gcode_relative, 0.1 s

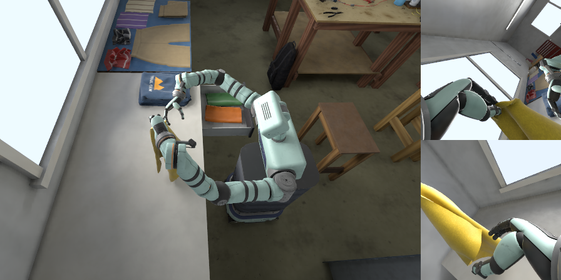R 586 -95 1126, -29 91 -31, 93 19 -31, 60, tips 13 3 104, 18 75 105, 4 76 105. L 640 55 1306, 32 -59 -74, -36 65 -67, 0, tips 14 -32 105, 18 -43 106, 4 -39 105. Base. Camera 514 521 1932, -9 -53 -85, -100 7 6

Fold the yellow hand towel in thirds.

T1 G91 G1 X0.0 Y0.0 Z0.0 A0.0 B0.0 C0.0 S60.1
